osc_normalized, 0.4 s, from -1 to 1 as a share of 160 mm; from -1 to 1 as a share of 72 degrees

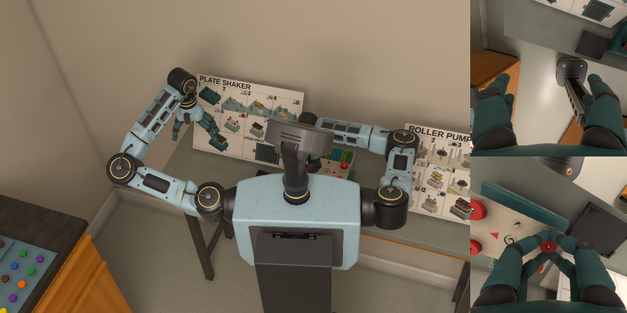R 436 -2 103, 0 0 -100, -19 98 0, 0, tips 19 -5 130, 19 5 130, -19 5 130, -19 -5 130. L 379 347 344, 0 0 -100, 0 -100 0, 112, tips 19 66 131, 19 -66 131, -19 -66 131, -19 66 131. Base. Camera -830 -96 1638, 64 17 -75, 12 -98 -12

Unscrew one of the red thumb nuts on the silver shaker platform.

[0.002, -0.001, 0.004, -0.004, 0.001, 0.652, 1.00, 0.003, 0.054, -0.065, 0.000, -0.057, -0.115, 0.000, -0.049, -0.109, 0.000, 0.055, -0.111, 0.000, 0.000, 0.000, 0.000, 0.000, 0.000, -1.00, 0.000, 0.000, 0.000, 0.000, 0.000, 0.000, 0.000, 0.000, 0.000, 0.000, 0.000, 0.000, 0.000, 0.000, 0.000]
